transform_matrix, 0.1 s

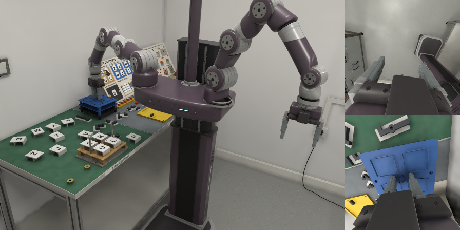R -131 -665 109, 0 1 -100, -10 -100 -1, 36. L 172 527 324, 0 0 -100, 0 -100 0, 94. Base. Camera 1167 547 817, -80 -42 -43, -48 88 4
right matrix: 0.995 -0.097 0.004 -0.131 -0.097 -0.995 0.009 -0.665 0.003 -0.009 -1.000 0.109; gripper: 0.036
left matrix: 1.000 0.000 0.001 0.172 0.000 -1.000 0.000 0.527 0.001 0.000 -1.000 0.324; gripper: 0.094
base: 0.000 0.000 0.000

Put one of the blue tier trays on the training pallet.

right matrix: 0.995 -0.098 0.003 -0.131 -0.098 -0.995 0.007 -0.665 0.002 -0.007 -1.000 0.105
left matrix: 1.000 0.000 0.000 0.172 0.000 -1.000 -0.001 0.527 0.000 0.001 -1.000 0.324
